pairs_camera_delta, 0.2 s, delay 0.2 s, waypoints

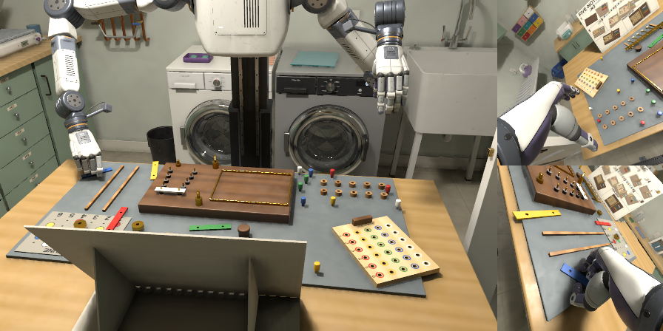R -464 26 1287, 2 88 48, 54 40 -74, 15, tips 17 26 106, 17 68 107, 6 44 74, -10 40 66, -22 39 59. L 334 -163 1072, 2 88 48, 12 -48 87, 96, tips 15 12 123, 21 -106 124, 4 -106 125, -13 -107 122, -28 -104 102. Base. Camera 1490, -2 -88 -48

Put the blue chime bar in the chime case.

R: position x=+0 y=+1 z=+1 grip=+1 thumb thumb_x=+0 thumb_y=+0 thumb_z=+0 index index_x=+1 index_y=+0 index_z=+0 middle middle_x=+0 middle_y=+0 middle_z=-1 ring ring_x=+0 ring_y=+0 ring_z=+0 little little_x=+0 little_y=+0 little_z=+0 | L: position x=+0 y=+0 z=+0 | base forward=+0 left=+0 turn_left=+0.0
